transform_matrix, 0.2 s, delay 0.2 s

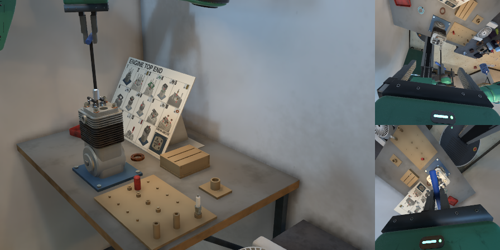R 369 -117 421, 0 -1 -100, -70 72 0, 13. L 603 -61 559, -55 -7 -83, -1 -100 9, 110. Base. Camera -347 -987 610, 74 56 -38, 60 -80 -1
right matrix: -0.718 -0.696 0.001 0.369 -0.696 0.718 -0.006 -0.117 0.003 -0.004 -1.000 0.421; gripper: 0.013
left matrix: 0.834 -0.011 -0.552 0.603 -0.058 -0.996 -0.068 -0.061 -0.549 0.088 -0.831 0.559; gripper: 0.110
base: 0.000 0.000 0.000

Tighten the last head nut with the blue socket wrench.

right matrix: 0.101 -0.995 0.005 0.395 -0.995 -0.101 -0.007 -0.098 0.007 -0.005 -1.000 0.421; gripper: 0.000
left matrix: 0.834 -0.011 -0.552 0.603 -0.058 -0.996 -0.068 -0.061 -0.549 0.089 -0.831 0.559
